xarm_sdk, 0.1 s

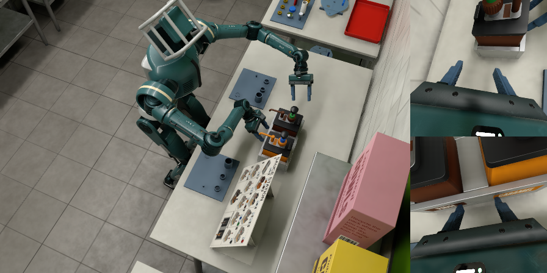R 507 -2 44, 63 0 -77, 1 -100 0, 70. L 617 211 131, 34 -61 -72, -90 -1 -43, 70. Base. Camera 663 -1018 1679, -22 46 -86, 91 41 -2
right.set_servo_cartesian([506.5, -1.7, 44.3, 179.9, -39.3, 0.4])
right.set_gripper_position(540)
left.set_servo_cartesian([616.7, 211.2, 130.7, -149.3, -33.4, -107.7])
left.set_gripper_position(539)
base.move(0.0, 0.0, 0.0)

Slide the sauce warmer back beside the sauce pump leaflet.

right.set_servo_cartesian([506.8, -0.8, 41.6, 180.2, -39.0, 0.3])
left.set_servo_cartesian([617.8, 211.5, 129.2, -149.4, -33.4, -107.7])
base.move(0.4, 0.0, 0.0)
